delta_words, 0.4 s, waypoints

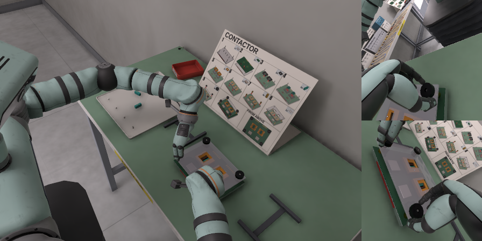R 89 729 440, 0 100 0, 48 0 88, 21, tips 13 16 104, 13 63 105, 5 36 62. L -4 727 581, 0 100 0, 25 0 97, 20, tips 13 -17 105, 13 -62 105, 6 -37 62. Base. Camera 1647, 0 70 71, 100 0 0

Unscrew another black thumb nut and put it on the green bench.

R right 0 cw 1 open 1t500500500i500500500m500500500 L right 0 tipaway 0 close 7t500495500i500504500m500500499 B500500500
